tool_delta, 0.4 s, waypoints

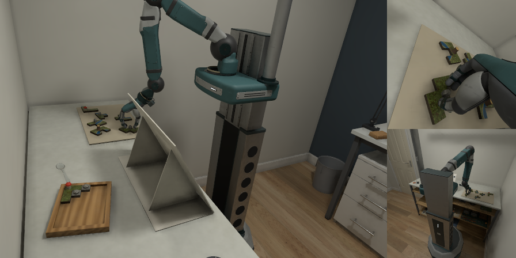R -248 551 1176, 1 100 0, -100 1 -2, 28, tips 15 25 124, 21 68 126, 4 68 125. Base. Camera 584, 4 42 91, 100 -10 0

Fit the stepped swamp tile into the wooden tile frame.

R501500499500500500490t500504500i500494500m500495500 B500500500
